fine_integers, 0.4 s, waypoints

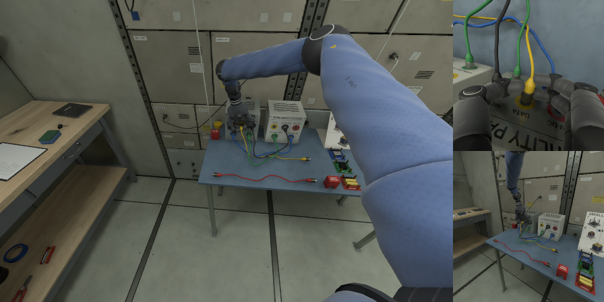R 958 -241 113, -2 -22 -98, 13 97 -22, 12, tips 0 -17 157, 15 16 159, -15 18 160. Base. Camera 136 -21 760, 71 -11 -70, -16 -99 0
95754,-24085,11300,-2015,-31067,3472,1220,0,-1745,15693,1517,1606,15865,-1517,1845,15962,0,0,0

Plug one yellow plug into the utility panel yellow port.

96101,-24145,11347,-2007,-31065,3469,0,0,-643,15191,1517,706,15467,-1517,747,15461,11,4,0
